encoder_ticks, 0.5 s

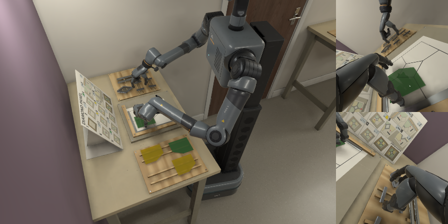R joints -4 45 -25 119 16 -60 37, 504 -255 55, 1 0 -100, 100 8 1, 41, tips 17 7 123, 27 85 125, 6 44 75, -13 40 67. L joints 23 34 -42 102 63 -53 -34, 518 21 39, 7 -15 -99, -26 95 -16, 96, tips 16 9 123, 29 -103 124, 6 -104 124, -13 -40 66. Torso joints 798. Base. Camera 539 942 1061, -12 -67 -73, -98 18 0
2005,2558,1765,3398,2233,1365,2465,41,17,7,123,27,85,125,6,44,75,-13,40,67,2307,2435,1570,3212,2761,1446,1662,96,16,9,123,29,-103,124,6,-104,124,-13,-40,66,798,0,0,2048

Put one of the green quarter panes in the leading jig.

2005,2558,1765,3399,2233,1365,2465,41,17,6,123,27,85,125,6,44,75,-13,40,67,2210,2299,1588,3226,2440,1515,1998,96,16,10,123,28,-103,124,6,-104,124,-13,-40,66,798,0,0,2048
